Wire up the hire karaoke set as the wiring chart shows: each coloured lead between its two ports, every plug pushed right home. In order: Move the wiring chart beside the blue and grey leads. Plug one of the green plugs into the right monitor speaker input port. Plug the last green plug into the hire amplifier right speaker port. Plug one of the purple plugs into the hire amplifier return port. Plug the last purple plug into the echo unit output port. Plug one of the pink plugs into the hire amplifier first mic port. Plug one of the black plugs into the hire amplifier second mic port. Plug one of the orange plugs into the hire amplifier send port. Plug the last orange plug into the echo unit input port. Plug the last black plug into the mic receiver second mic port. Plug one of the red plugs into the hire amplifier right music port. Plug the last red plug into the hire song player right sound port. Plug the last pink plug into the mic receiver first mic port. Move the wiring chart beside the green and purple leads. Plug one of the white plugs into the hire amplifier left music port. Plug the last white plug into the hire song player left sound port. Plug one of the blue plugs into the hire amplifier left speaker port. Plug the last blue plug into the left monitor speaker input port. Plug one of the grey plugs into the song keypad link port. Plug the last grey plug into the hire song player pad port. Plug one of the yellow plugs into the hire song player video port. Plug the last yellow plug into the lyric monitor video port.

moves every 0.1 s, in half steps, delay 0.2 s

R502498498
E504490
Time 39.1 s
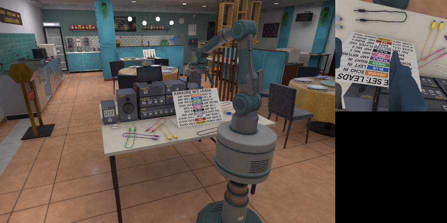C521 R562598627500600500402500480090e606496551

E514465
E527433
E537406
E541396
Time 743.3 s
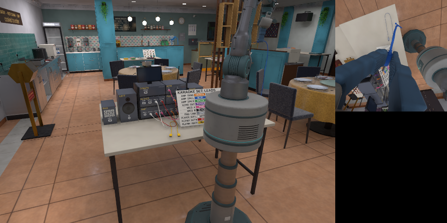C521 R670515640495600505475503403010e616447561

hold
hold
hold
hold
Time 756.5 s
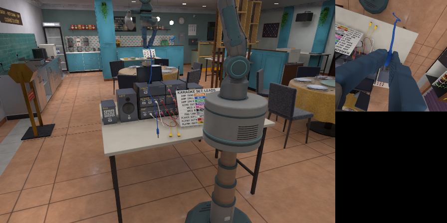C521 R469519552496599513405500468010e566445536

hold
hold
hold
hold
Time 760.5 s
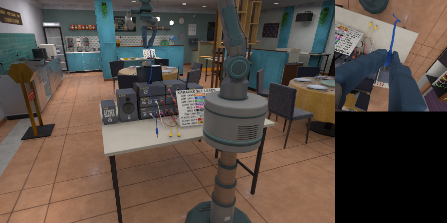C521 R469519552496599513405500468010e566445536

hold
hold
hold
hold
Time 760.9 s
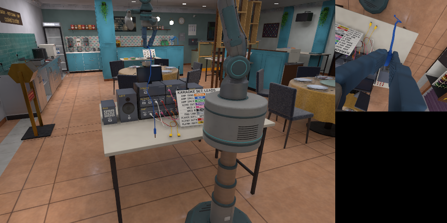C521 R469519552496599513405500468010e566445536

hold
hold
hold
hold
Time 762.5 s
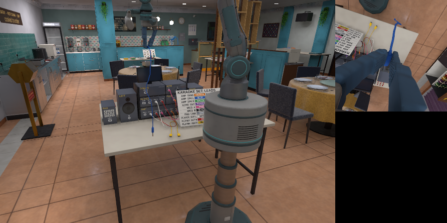C521 R469519552496599513405500468010e566445536

hold
hold
hold
hold
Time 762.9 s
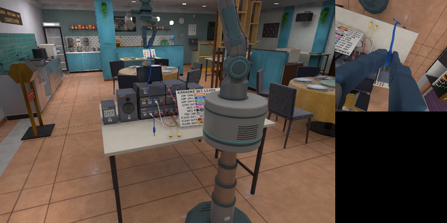C521 R469519552496599513405500468010e566445536

hold
hold
hold
hold
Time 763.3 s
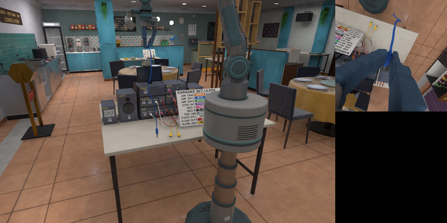C521 R469519552496599513405500468010e566445536

hold
hold
hold
hold
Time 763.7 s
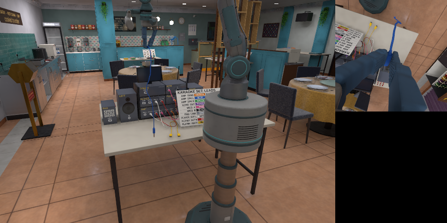C521 R469519552496599513405500468010e566445536

hold
hold
hold
hold
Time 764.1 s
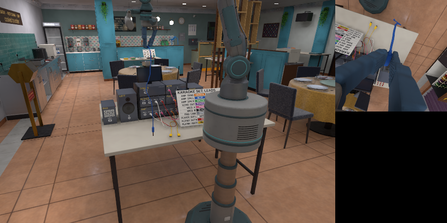C521 R469519552496599513405500468010e566445536

hold
hold
hold
hold
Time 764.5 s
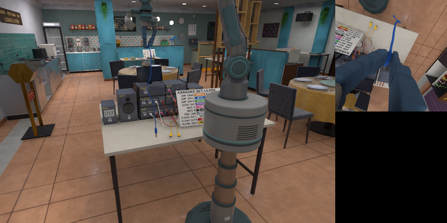C521 R469519552496599513405500468010e566445536

hold
hold
hold
hold
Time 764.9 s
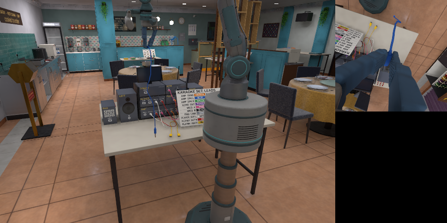C521 R469519552496599513405500468010e566445536

hold
hold
hold
hold
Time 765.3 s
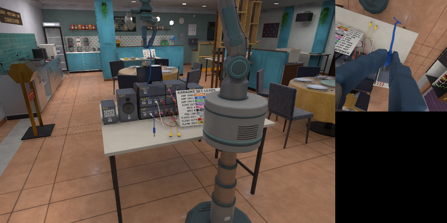C521 R469519552496599513405500468010e566445536

hold
hold
hold
hold
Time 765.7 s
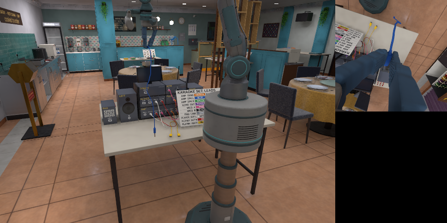C521 R469519552496599513405500468010e566445536

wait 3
R503500497
R503508497e496508499
R503516497e496518499
R504524499e496528499
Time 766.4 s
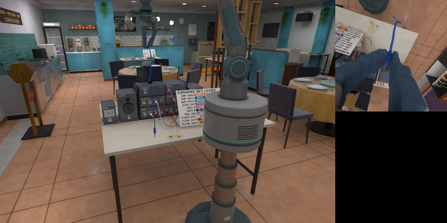C521 R469519552496599513405500468010e566445536

R504530499e496536499
R503538497e496542499
R503546497e496544499
R503550497e496544501
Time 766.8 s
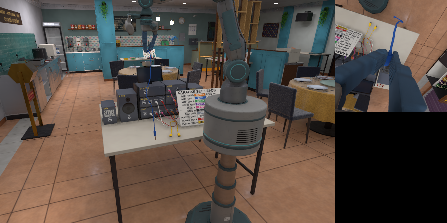C521 R470526552496599513405500468010e566450536

R503546499e496544501
R503540499e496544499
R504540499e496544499
R505542497e498544499
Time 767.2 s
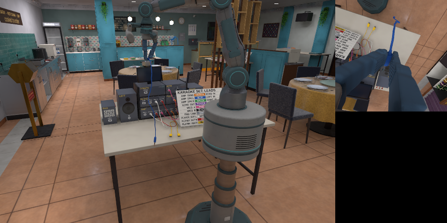C521 R469536552496599513405500468010e566459536

R503540497e496544499
R503538497e496544499
R503540499e496544501
R503540499e496544499
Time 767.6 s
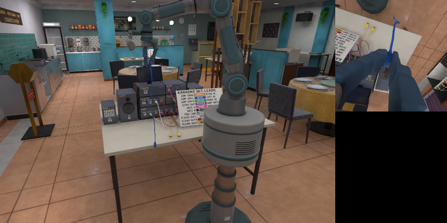C521 R470545552496599513405500468010e566468536

R503538499e496544499
R503540497e496544499
R503540497e498544499
R503542497e496544499
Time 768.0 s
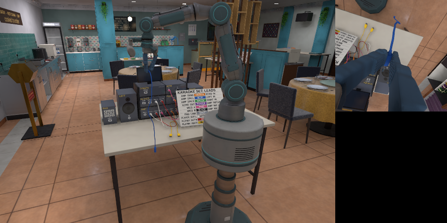C521 R469554552496599513405500468010e566477536

R504540499e498544499
R504542499e496544499
R503538499e496544499
R503540497e496544499
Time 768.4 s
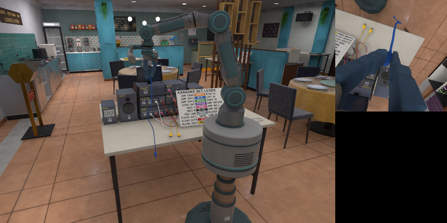C521 R470564552496599513405500468010e566486536

R503538497e496544499
R503538499e496544499
R503538499e496544499
R503540499e496544499
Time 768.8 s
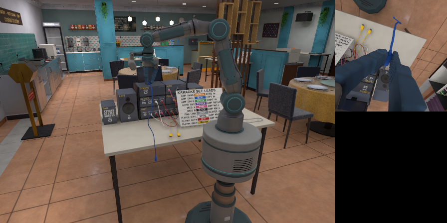C521 R470573552496599513405500468010e566495536

R503542497e496544499
R503540497e496544499
R503540499e498544499
R503540499e498544499
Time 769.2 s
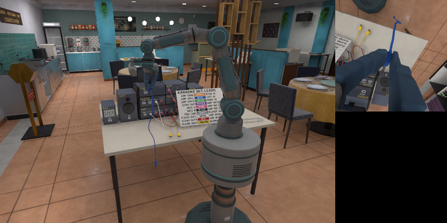C521 R470582552496599513405500468010e566504536

R503540499e496544499
R503538499e498544499
R503534499e498544499
R503526497e498542499
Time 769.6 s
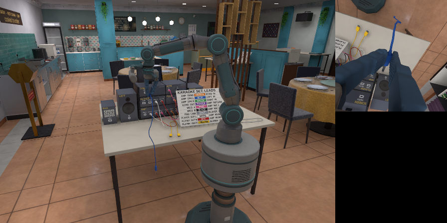C521 R470591552496599513405500468010e566514536

R503518497
R503508499e498514499
R503502499
hold
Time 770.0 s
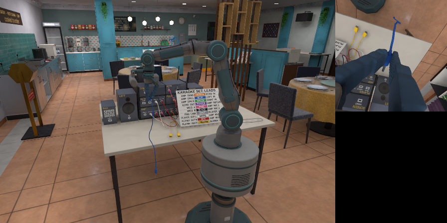C521 R470596551496599513405500468010e566521536

hold
hold
hold
R501506511502500501500
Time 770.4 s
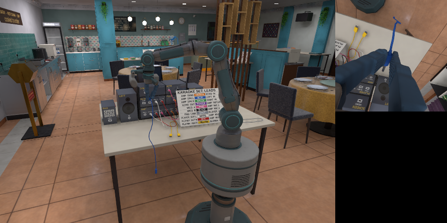C521 R470596552496599513405500468010e566522536

R496514524504500501500
R492524542505500504500
R490532554505500504500
R489536558505500504500
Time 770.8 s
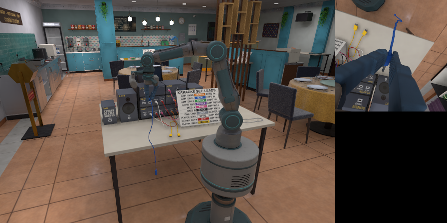C521 R469599555495599514405500468010e565522536

R487534557507500504500
R486532554507500504500
R486532554507500504500
R485536556507502504500
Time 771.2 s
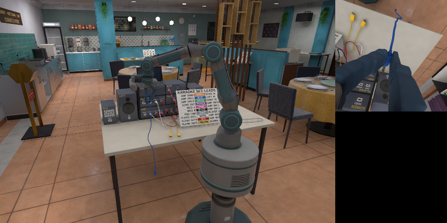C521 R466606567493598518405499468010e562523539

R486536556507500504500
R486536556507500504500
R487536554505500504500
R489538553503500503500
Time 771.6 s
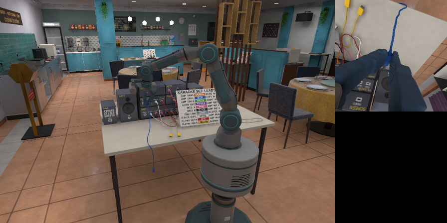C521 R462615580491597522405498468010e557525542

R492538552
R496540551502498501500
R498542552
R496544551
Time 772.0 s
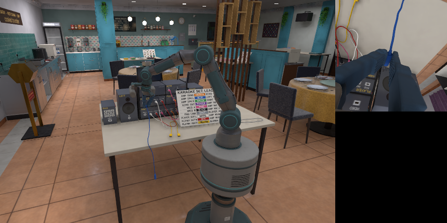C521 R459623591489597523405497468010e552528547

R496544551503500499500
R495542553
R496542556503498499500
R497540554
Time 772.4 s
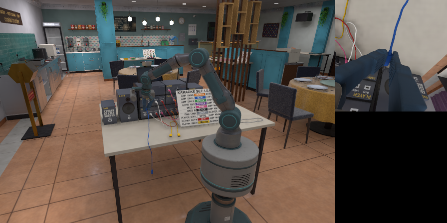C521 R458633602490597524405499468010e546532553

R499538552
R500540553502498501500
R500542555
R497542556
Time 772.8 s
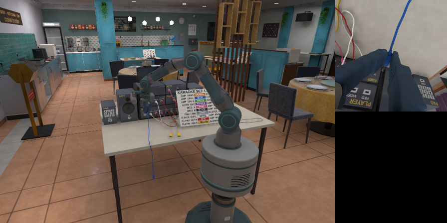C521 R457642614491597524406499467010e540537559

R496540554503500499500
R500540553
R501540551
R502538552
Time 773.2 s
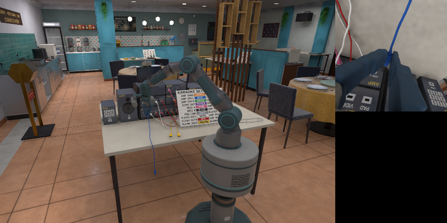C521 R456652626491596525406500466010e535544567

R500538553
R499538555
R500538553
R497530550
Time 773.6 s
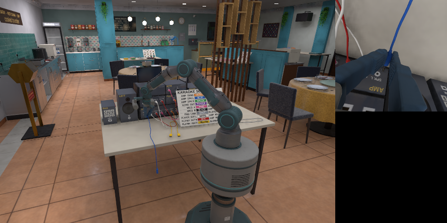C521 R456661638491596525406500466010e531551574

R494520547
R493510536
R495504524
R498498512
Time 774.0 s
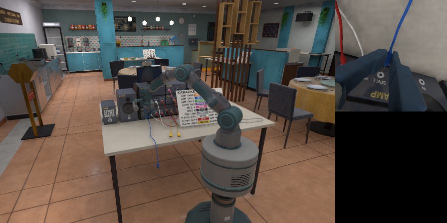C521 R454667648491596525406500466010e528559581

hold
hold
hold
hold
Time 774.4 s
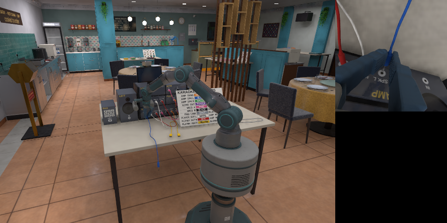C521 R454668651491596525406500466010e527562583

hold
hold
hold
hold
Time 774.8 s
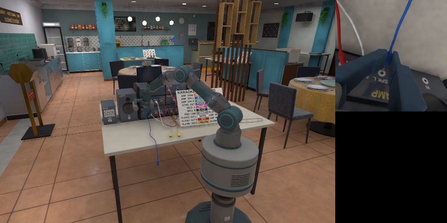C521 R454668651491596525406500466010e527562583

hold
hold
R502496501500498500500
R501496504
